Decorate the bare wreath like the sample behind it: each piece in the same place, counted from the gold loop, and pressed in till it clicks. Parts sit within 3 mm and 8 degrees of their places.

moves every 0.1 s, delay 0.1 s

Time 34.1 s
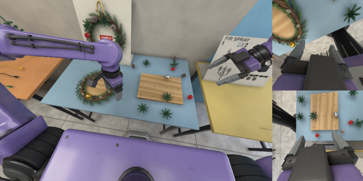C559 R594586324443582501502500600094e632552240 L474602307488599488565498424085e403525288

L562501487507509491500
L563502487507509491500
L563502487506508492500
L558504487504506494500
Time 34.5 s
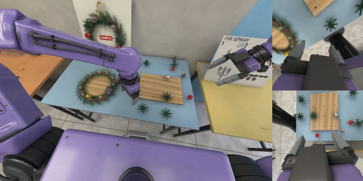C559 R594586324443582501502500600094e633552240 L495603303496600497556500417085e417521293

L549507489e544497508
L535509492501502498500
L520511495
L510509498
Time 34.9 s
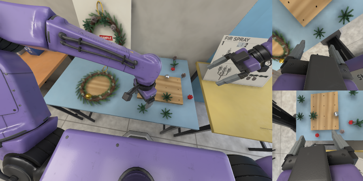C559 R594586324443582501502500600094e632552240 L510605300499600499553500415085e431519296

hold
L501502500
hold
hold
L499511500
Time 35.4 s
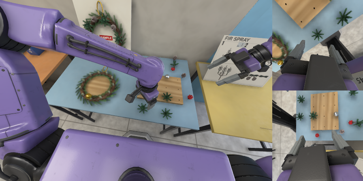C559 R594586324443582501502500600094e632552240 L512606299500600500552500415085e435519297

L499524500
L498543499e512513514
L498556499
L499561498501500499500e522521519
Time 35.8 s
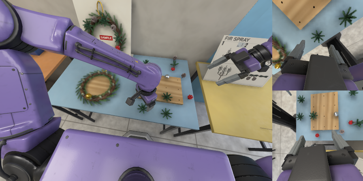C559 R594586324443582501502500600094e632552241 L511615299499600500552500415085e437521299

L500558498
L500546498
L500532499
L500517500
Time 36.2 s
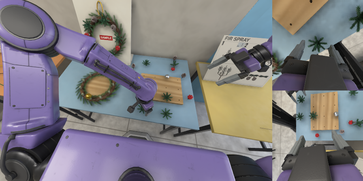C559 R594586324443582501502500600094e632552240 L511634299500600500552500415085e444527304

hold
L500502500500500500500
hold
L500500500500500500492
